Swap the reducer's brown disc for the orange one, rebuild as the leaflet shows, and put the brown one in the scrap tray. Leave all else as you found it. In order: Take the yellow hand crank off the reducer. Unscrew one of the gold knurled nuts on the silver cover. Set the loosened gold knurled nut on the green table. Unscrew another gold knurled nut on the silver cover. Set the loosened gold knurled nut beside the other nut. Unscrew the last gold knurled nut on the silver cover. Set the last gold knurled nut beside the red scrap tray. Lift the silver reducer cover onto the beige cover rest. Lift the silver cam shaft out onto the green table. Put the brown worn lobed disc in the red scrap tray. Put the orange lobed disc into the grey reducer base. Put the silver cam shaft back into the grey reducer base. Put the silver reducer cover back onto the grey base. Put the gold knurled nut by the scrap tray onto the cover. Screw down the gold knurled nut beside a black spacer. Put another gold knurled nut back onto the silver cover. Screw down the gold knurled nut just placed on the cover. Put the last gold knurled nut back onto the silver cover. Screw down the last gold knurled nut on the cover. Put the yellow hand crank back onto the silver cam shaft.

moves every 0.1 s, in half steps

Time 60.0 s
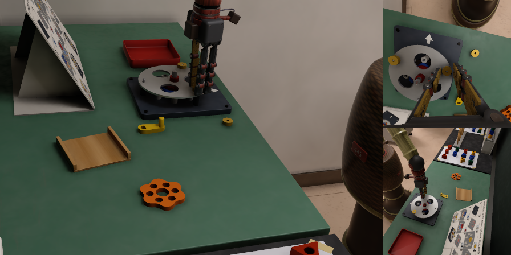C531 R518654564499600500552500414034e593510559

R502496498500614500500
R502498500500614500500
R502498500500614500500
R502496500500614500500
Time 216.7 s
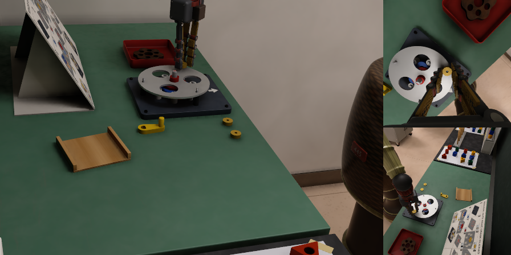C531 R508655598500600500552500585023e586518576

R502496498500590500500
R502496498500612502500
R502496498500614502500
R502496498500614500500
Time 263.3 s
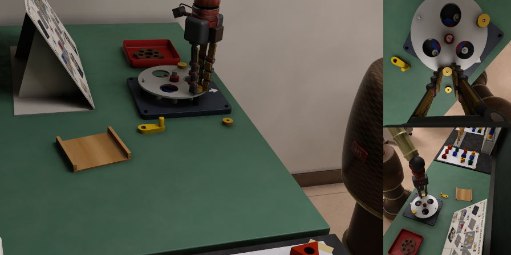C531 R518655563500600500568500573023e593511559

R502496500500612500500
R502496500500614500500
R504496498500614500500
R504496498500614500500
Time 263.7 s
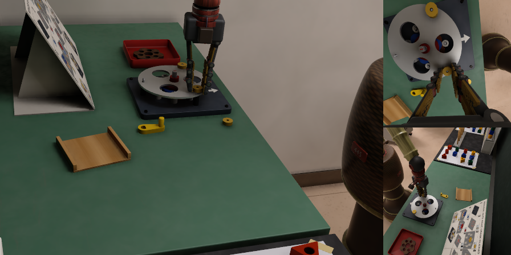C531 R518655564500600500600500500023e593511559

R504496498500614500500
R504496498500614500500
R504496498500614500500
R504496498500614500500
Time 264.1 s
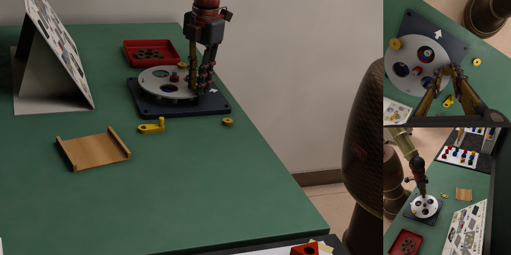C531 R518655564500600500568500427023e593511559

R504496498500614500500
R504496498500614500500
R504496498500614500500
R504496498500614500500
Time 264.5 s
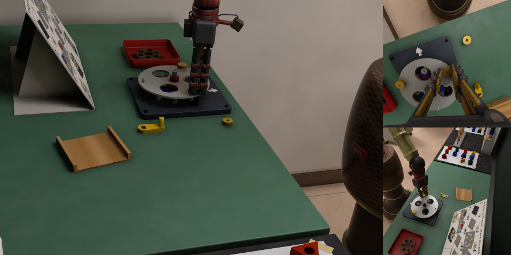C531 R518655564500600500493500400023e593511559

R504494498500614500500
R504494498500614500500
R504494498500614500500
R502494498500616500500
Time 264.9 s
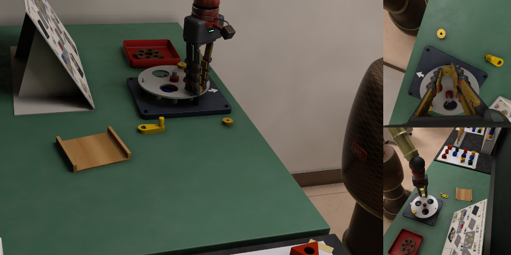C531 R518655564500600500422500437023e593511559

R502494498500616500500
R502494498500614500500
R502494498500614502500
R502494498500614502500
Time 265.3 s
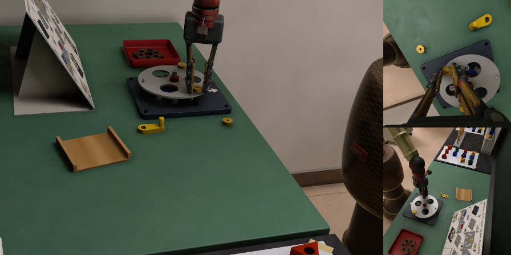C531 R518655564500600500401500515023e592511559

R502494498500614500500
R502494498500614500500
R502494498500614500515
R502494498500614500511
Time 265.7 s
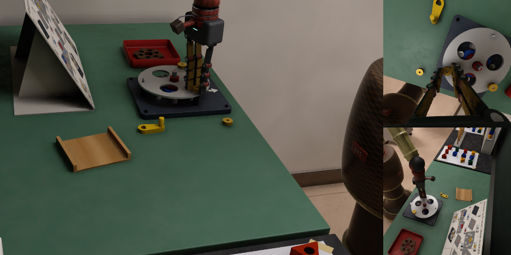C531 R518655564500600500444501583023e592511559

R502494498500606500500
R502496498500568500500
R504498500500520500500
R504498500500460500500
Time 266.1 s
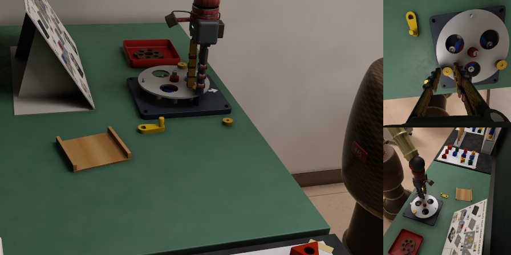C531 R518655564500600499477501597034e592511559

R502498498500412500500
R502498498500388500500
R502498498500386502500
R504496500500386502500
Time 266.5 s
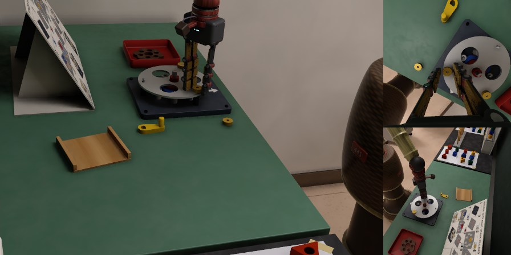C531 R518655563500600499415500553034e592511559

R504496500500386500500
R502496500502386500500
R502498498500386500500
R502496498500386500500
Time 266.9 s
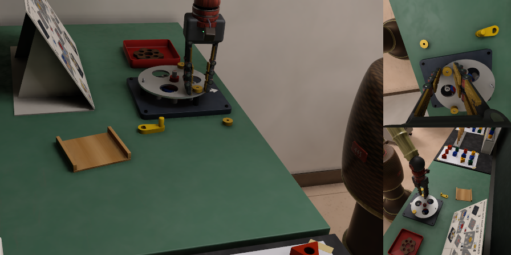C531 R518655563500600500404500474034e593511559

R502496500500386500500
R502496500500386500500
R504496500500386500500
R502496498500386500500
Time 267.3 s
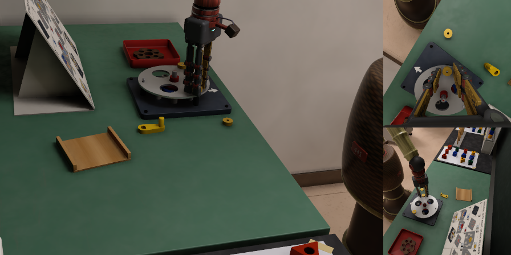C531 R518655564500600500454500411034e593511559

R502496498500386500500
R502498498500386500500
R502496500500386500500
R502496500500386500500
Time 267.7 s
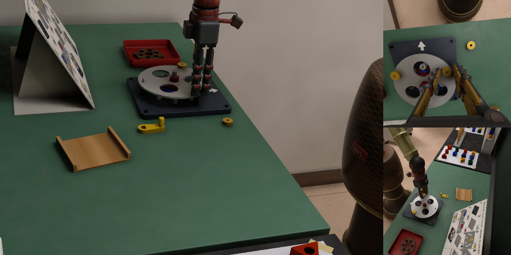C531 R518655564500600500534500406034e592511559

R502496500500386500500
R504498498500386500500
R502496498500386502500
R502496498500386502500
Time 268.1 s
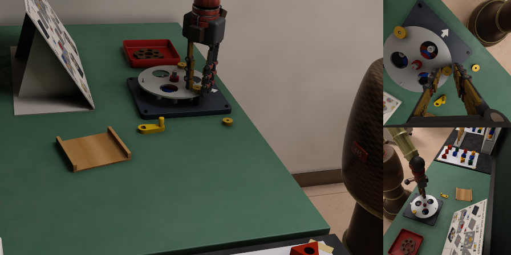C531 R518655563500600500592500461034e592511559

R502496500502386500500
R502498500502386500500
R502496498500388500500
R504496498500388500500
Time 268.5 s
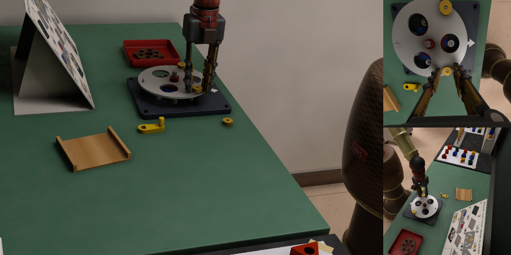C531 R518655563500600500592500540034e592511559

R504496500500386500481
R502496500500386500500
R502496500500394500500
R502496498500432500500
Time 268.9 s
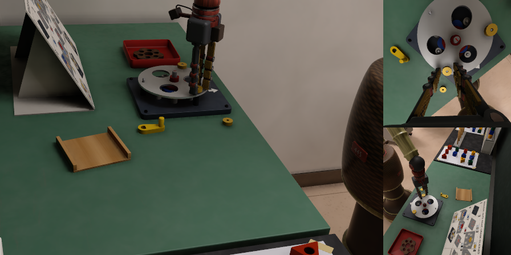C531 R518655564500600500544500590034e593511559

R502498498500472500500
hold
hold
hold
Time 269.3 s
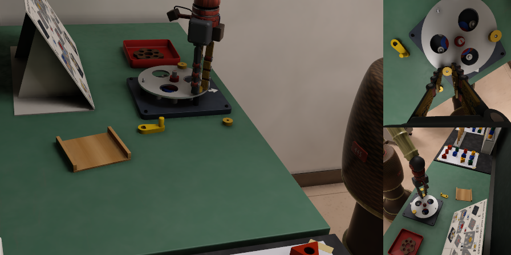C531 R518655564500600500533500595024e592511559

hold
R502496498500546502500
R502496498500594502500
R502496498500614500500
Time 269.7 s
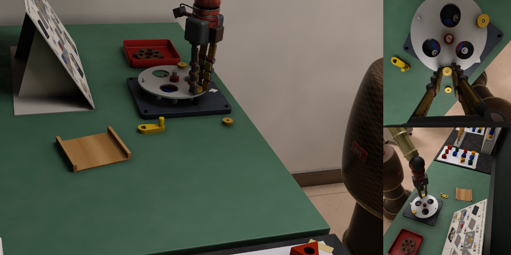C531 R518655564500600500569500573023e593511559

R502496498498614500500
R502496498500616500500
R502496498500616500500
R502496498500616502500
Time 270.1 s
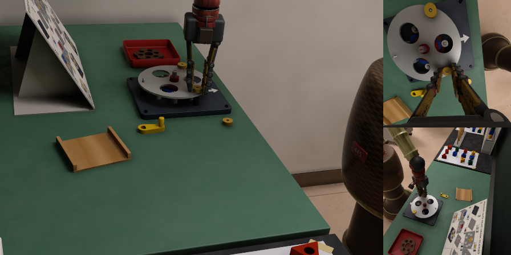C531 R518655564500600500600500499023e592511559

R502496498500616502500
R502496498500616500500
R502496498500616500500
R504496498500616502500
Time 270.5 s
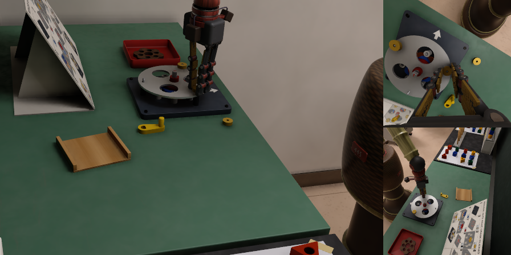C531 R518655564500600500573500432023e592511559

R504496498500616502500
R504496498500616500500
R504496498500616500500
R504496498500616500500
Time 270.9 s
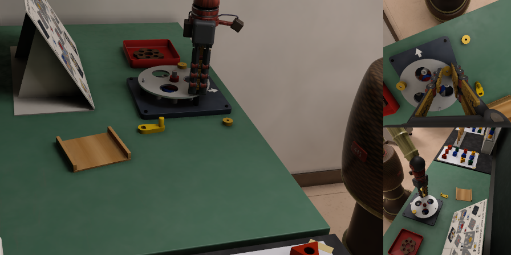C531 R518655564500600500489500401023e592511559

R504496498500614502500
R502496498500602502500
R502496498500588500500
R502496498498574500500
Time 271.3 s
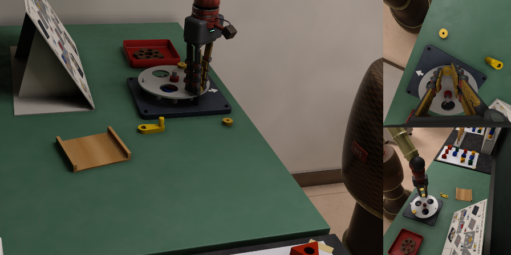C531 R518655564500600500433500426024e592511559

R502496496500562500500
R502496498500552502500
R502496498500544502500
R502496500500534502500
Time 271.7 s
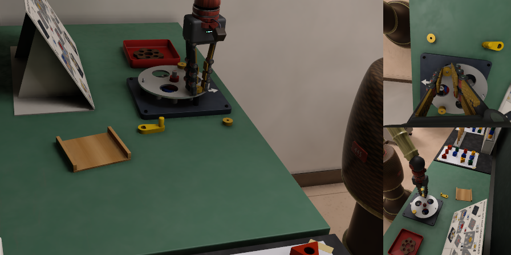C531 R518655563500600500409500459023e593511559

R502496500500524500500
hold
hold
R502496500500504500500
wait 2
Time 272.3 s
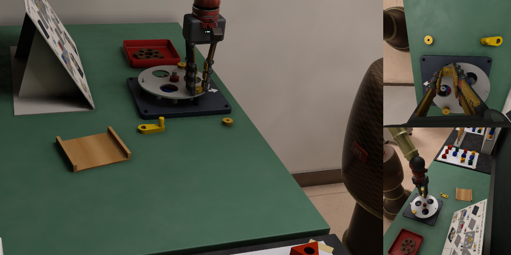C531 R518655563500600500406500465023e593511559

hold
R502496500500504500517
hold
hold
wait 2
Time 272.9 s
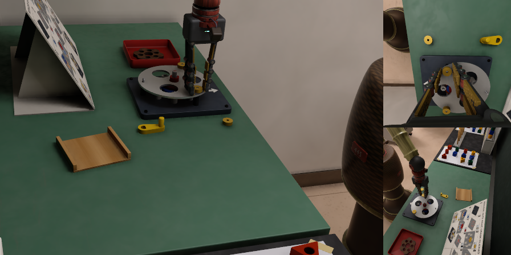C531 R518655563500600500406500466034e593511559

hold
hold
hold
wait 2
R502486500
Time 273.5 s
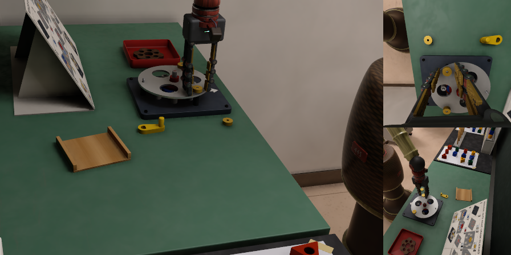C531 R518655563500600500406500466041e592511559

R502474500500498500500
R504456498500494500500
R508450495500486500500
R513458491500468500500
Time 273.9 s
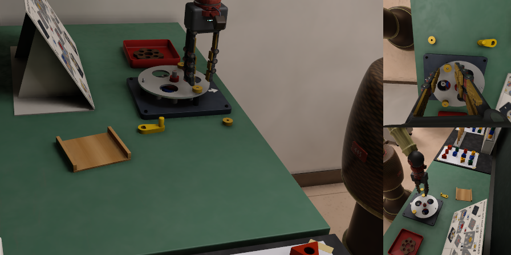C531 R519647563500600500409500459041e596507559

R519474486500448500500
R528488480500426500500
R532494475500408500500
R537496471500396500500
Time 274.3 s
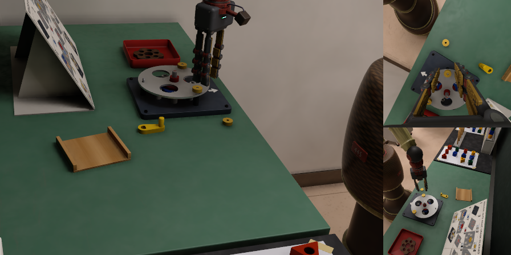C531 R524645559500600500445500417041e601504557

R539496471500392500500
R539498471500390500500
R539498471500390498500
R538498473500394498500
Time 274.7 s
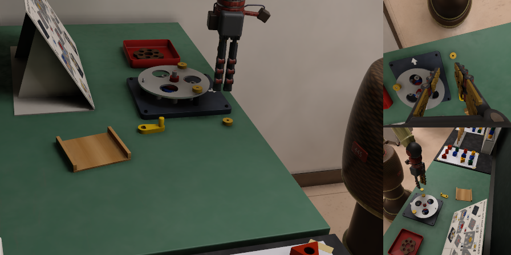C531 R532645553500600500521500402041e605501554

R534498475500400500500
R530508478500416500500
R523520486500436500500
R515542491500460500500
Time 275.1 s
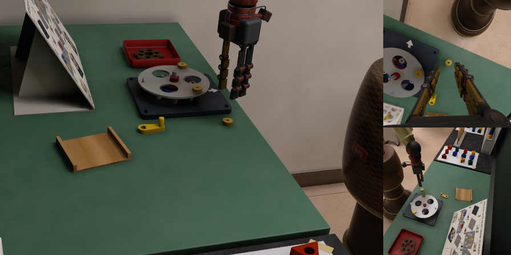C531 R537648549500600500569500428041e608500552

R508552495500480500500
R504546498500492500500
R502528500
R502512502
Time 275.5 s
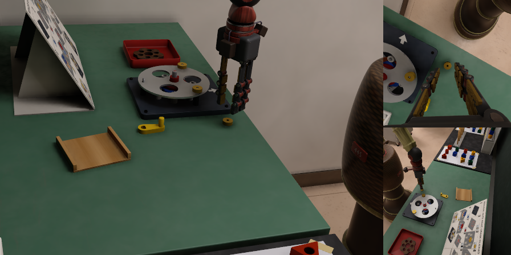C531 R538657548500600501573500432041e603505551

hold
hold
hold
R502504498
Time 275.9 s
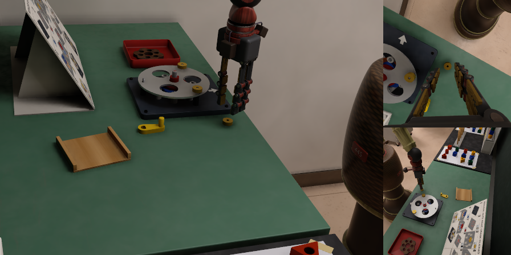C531 R538657549500600500573500432041e602505551

R502512498
R504526498
R504536498
R506538499
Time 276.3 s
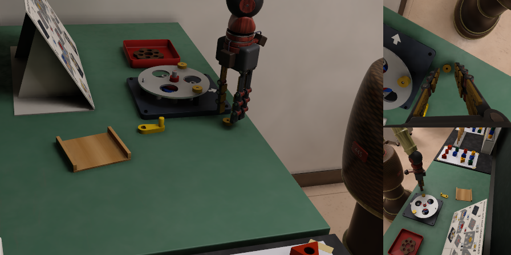C531 R538664548500600501573500432041e599508551

R502528500
R502518500
R502510500
R502504500
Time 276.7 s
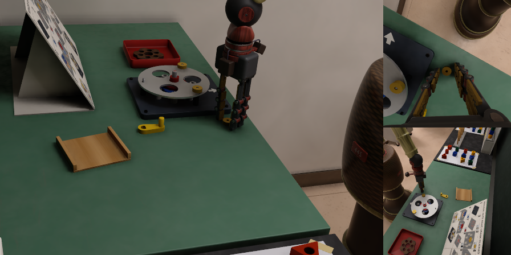C531 R538668548500600500573500432041e596511551

hold
hold
R502496500498500500475
hold
